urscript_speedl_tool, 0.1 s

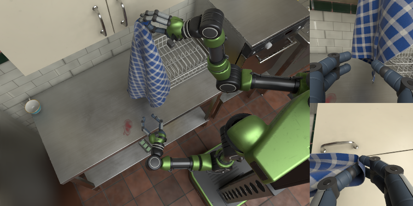R -55 689 628, -96 -14 25, 14 -99 -3, 0, tips 0 -4 146, 12 5 147, -12 5 148. L -63 1250 469, -40 -4 92, 92 3 40, 34, tips 0 26 145, 12 -25 147, -12 -25 146. Camera 2360, -2 91 41, 100 3 0

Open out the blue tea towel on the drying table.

speedl(in_tool([0.000, 0.000, 0.000, 0.00, 0.00, 0.00]), a=5) # right
rq_move(255) # right
set_thumb([0.000, 0.000, 0.000]) # right
set_index([0.000, 0.000, 0.000]) # right
set_middle([0.000, 0.000, 0.000]) # right
speedl(in_tool([-0.053, 0.080, -0.012, 0.12, -0.11, 0.00]), a=5) # left
rq_move(186) # left
set_thumb([0.000, 0.000, 0.000]) # left
set_index([0.000, 0.000, 0.000]) # left
set_middle([0.000, 0.000, 0.000]) # left
